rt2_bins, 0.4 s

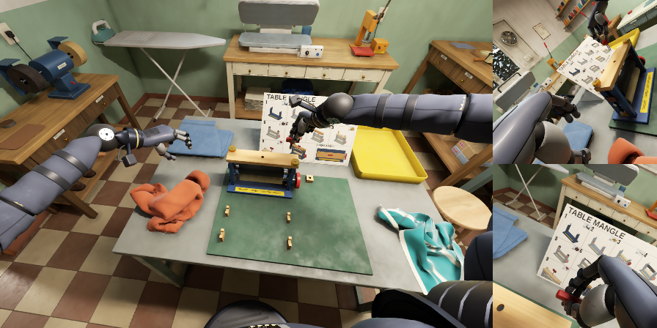R 611 -273 248, 5 27 -96, 96 -29 -3, 8, tips 15 33 124, 23 55 126, 7 56 125, -10 42 56, -22 42 51. L 635 124 227, 18 -32 -93, -42 83 -37, 49, tips 15 -15 125, 24 -79 126, 6 -79 125, -10 -40 66, -21 -39 59. Base. Camera 127 -14 708, 64 -12 -76, -18 -98 0

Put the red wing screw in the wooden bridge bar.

0 119 195 135 129 131 126 255 128 128 128 128 128 128 128 128 128 128 128 128 128 128 128 128 128 128 128 128 128 123 128 128 128 128 128 128 128 128 128 128 128 128 128 128 128 128 128 128
